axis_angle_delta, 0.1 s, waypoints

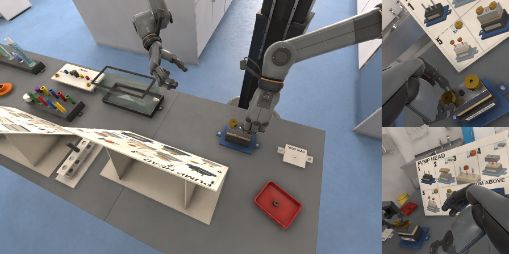R 434 -156 971, -17 82 -55, 98 19 -1, 62, tips 17 7 124, 27 86 124, 6 86 124, -13 40 66. L 433 127 889, -1 1 -100, -97 -24 0, 9, tips 17 -28 123, 25 -64 124, 6 -44 70, -13 -40 62. Base. Camera 783 196 1420, -39 -37 -85, -58 81 -8

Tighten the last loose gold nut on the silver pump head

right position: 0.0 0.0 0.0; rotation: -0.96 0.27 0.03 0.1; gripper: 6.3; thumb: 0.0 -0.1 0.0; index: 0.0 0.0 0.0; middle: 0.0 0.0 0.0; ring: 0.0 0.0 0.0
left position: 0.1 0.2 0.0; rotation: -0.01 0.00 -1.00 32.2; gripper: 0.0; thumb: 0.2 -2.0 -0.6; index: -0.2 1.9 -0.7; middle: 0.0 0.0 -0.4; ring: 0.0 0.0 -0.3
base: 0.0 0.0 0.0
